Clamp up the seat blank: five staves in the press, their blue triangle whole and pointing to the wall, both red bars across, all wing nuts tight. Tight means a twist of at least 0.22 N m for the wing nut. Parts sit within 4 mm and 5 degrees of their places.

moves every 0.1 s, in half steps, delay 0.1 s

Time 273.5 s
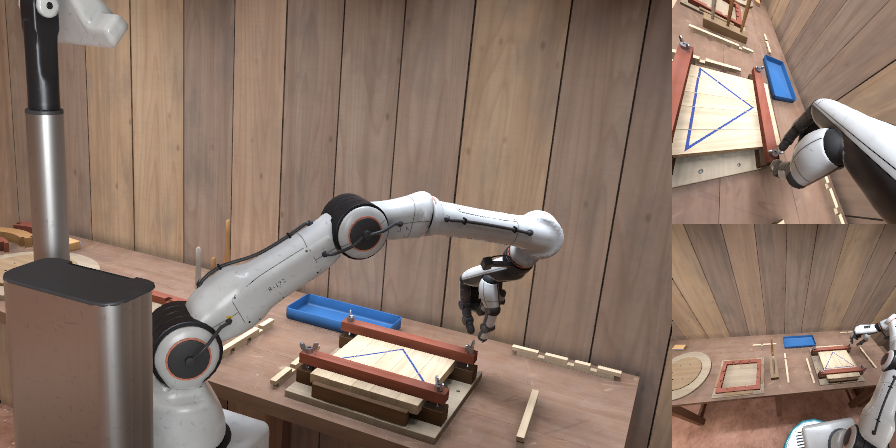C515 R587659618500600499455501589009t522545676i522587678m509562604r486557593l470556584e512584550

R494532513t500504500i500497500m499500500r499500500l501499500
R496532505t501508498i501493498m500500497r500500497l501500497
R498520499503508499500t500498501i500502501m500500501r500500501l501500501
R499508497503520499500i499506501
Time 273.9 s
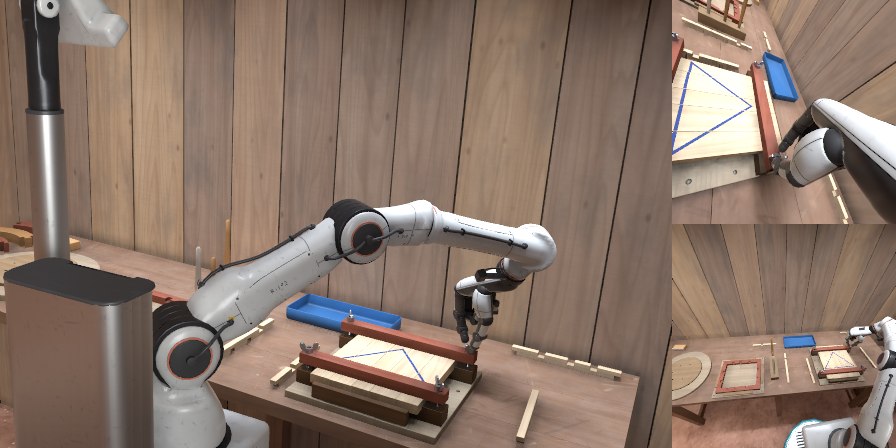C515 R586667622500600499455501589001t522550675i523582677m509562603r486557592l470555583e513586552

R499498497501536498500t499492502i498509502l500500503
R496498499501552498500i499504501
R496496499501560498500t500499500
R497496497501560498500
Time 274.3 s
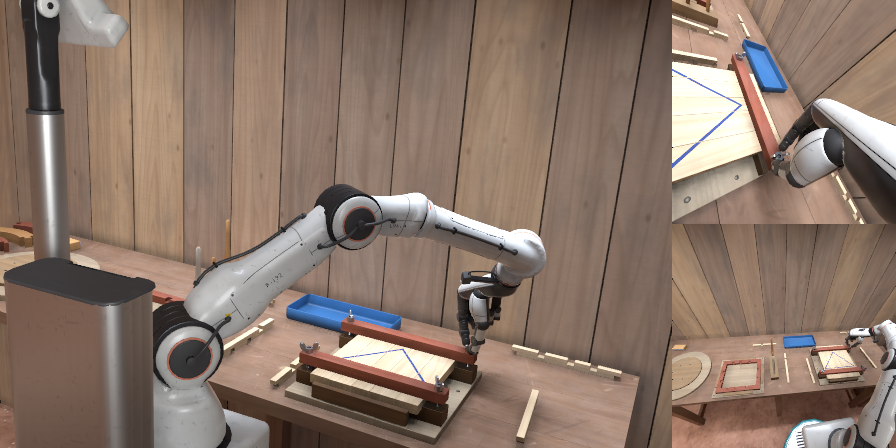C515 R586669622499600499479501598009t521545676i522587678m509562606r486557594l470555585e508577549

R497496497501558498500
R496496499501558496500
R496496499501560496500
R496496499501558498500t501501500
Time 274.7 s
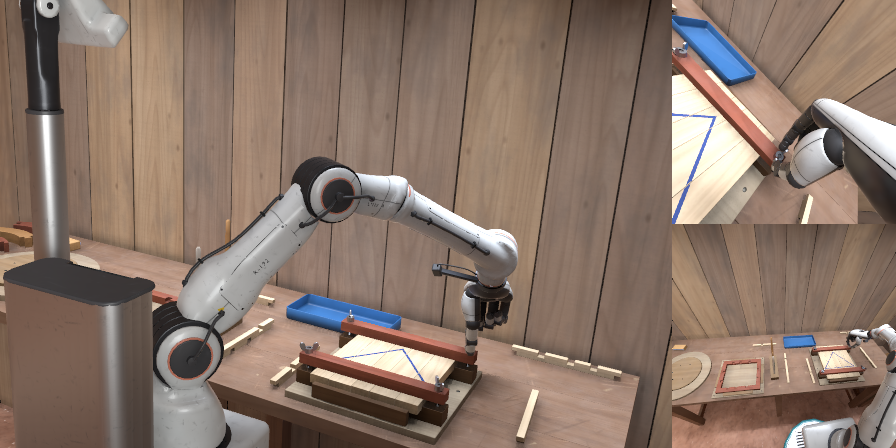C515 R586669622499600500524501597010t520544676i522588678m509562606r486557594l470555585e498565546

R496496501499552497500t502501500i500499499
R496496499499546496500
R496496499499542497500t503502500
R496496499499538497500
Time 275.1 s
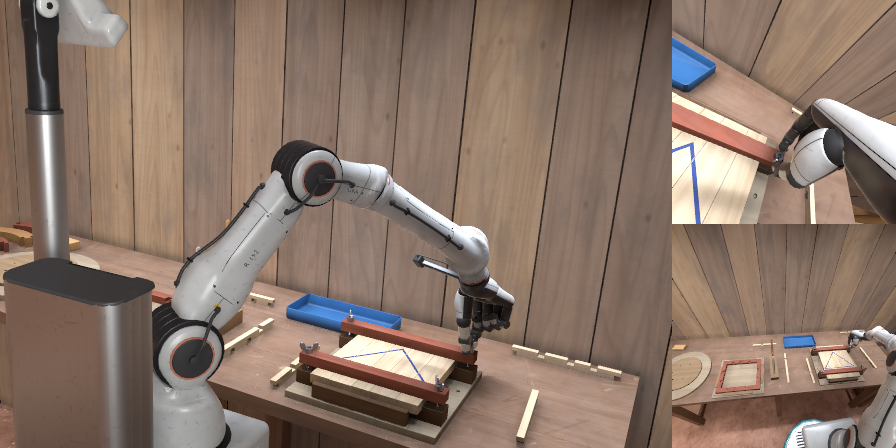C515 R586669622499600500560500580010t520544676i522588678m509562606r486557594l470555585e490559546

R496496499499534497500t503502500
R496496499499534497500t502506499i500494499m500500498r500500498l501500498
R498498499499534497500t502510497i501490497m500499495r500500496l501500496
R498498499499534497500t503510497r500500496
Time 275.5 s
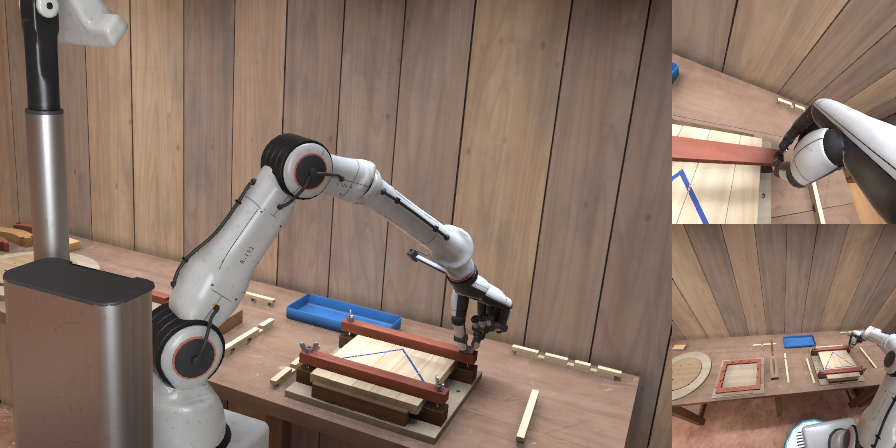C515 R586669622499600500579500561009t519545677i522588678m509562605r486557593l470556585e485557547

R498496499498534499500t503508498i501492498m500500495r500500496l501501496
R498496499498536499500t503506499i500495499m500500495r500500496l501501496
R498496499498542499500t504508498i501493498r500500496
R499496497498546499500t504507498m500500496r500501496l500501497
